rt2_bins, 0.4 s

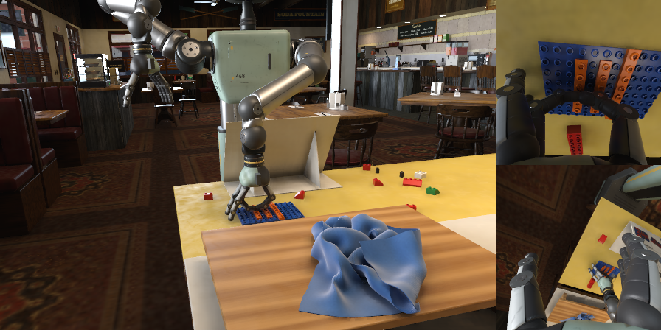R 278 -402 349, 0 0 -100, -49 87 0, 126, tips 0 -75 145, 23 74 147, 0 74 147, -23 74 147. L 527 -105 17, 1 0 -100, 2 100 0, 0, tips 0 9 128, 23 -84 143, 0 -4 129, -23 -82 144. Base. Camera 1552 -351 450, -94 21 -26, 22 97 -3

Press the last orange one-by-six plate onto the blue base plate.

0 128 128 128 128 128 128 0 128 128 128 128 128 128 128 128 128 128 128 128 128 128 123 128 128 128 255 128 128 128 128 133 130 128 128 128 128 129 128 128 128 128
